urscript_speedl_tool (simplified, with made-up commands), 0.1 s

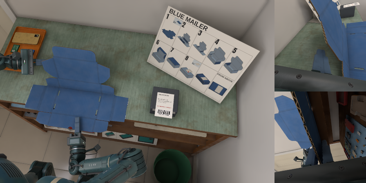R -265 983 283, -10 0 99, 0 100 0, 12. L -391 872 526, 92 34 19, 2 44 -90, 0. Base. Camera 984, 1 92 40, 100 -1 0

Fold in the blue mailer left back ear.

right: speedl(in_tool([-0.014, -0.003, -0.029, 0.00, -0.49, -0.02]), a=5)
right: rq_move(228)
left: speedl(in_tool([0.000, 0.000, 0.000, 0.00, 0.00, 0.00]), a=5)
left: rq_move(255)
set_base([0.000, 0.000, 0.00])
